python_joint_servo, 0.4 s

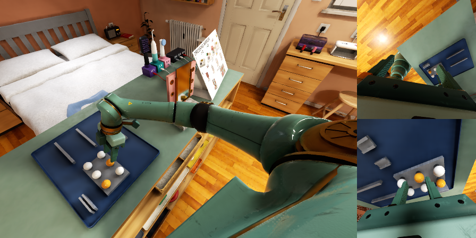R joints 61 14 -65 75 -139 95 104, 501 0 73, -5 37 -93, -99 -15 0, 44. L joints 130 72 -96 112 -126 144 -134, 371 369 393, 1 0 -100, 87 -50 0, 110. Torso joints 381. Base. Head -36 47. Camera 116 -46 578, 55 -40 -73, -59 -81 0
right.servo_j([1.065, 0.240, -1.128, 1.306, -2.419, 1.661, 1.814])
right.gripper.move(0.044)
left.servo_j([2.265, 1.255, -1.676, 1.947, -2.207, 2.507, -2.333])
left.gripper.move(0.110)
torso.move(0.381)
base.move(0.000, 0.000, 0.000)
head.move(-0.627, 0.821)

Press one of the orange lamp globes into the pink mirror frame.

right.servo_j([1.026, 0.214, -1.142, 1.280, -2.440, 1.621, 1.833])
